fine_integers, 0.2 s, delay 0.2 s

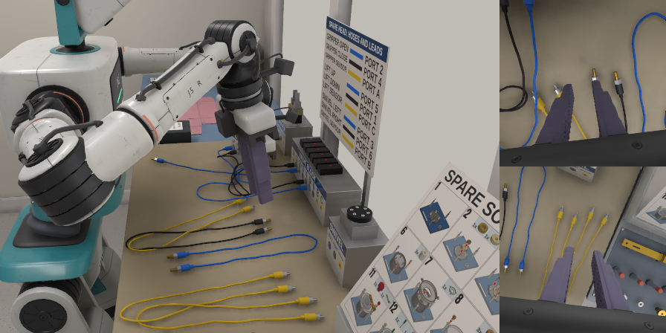R 404 -349 1102, 19 5 -98, 25 -97 0, 27. L 466 -23 916, 8 2 -100, 14 -99 -1, 27. Base. Camera 270 -1066 1497, 14 89 -43, 99 -15 1
40442,-34877,110241,-30800,-3882,-3117,2724,46644,-2310,91592,-31195,-2148,-1255,2733,0,0,0

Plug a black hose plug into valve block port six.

40445,-34862,110233,-30795,-3884,-3116,2724,45527,-4562,89977,-31175,-2363,-1259,2732,-1,2,0
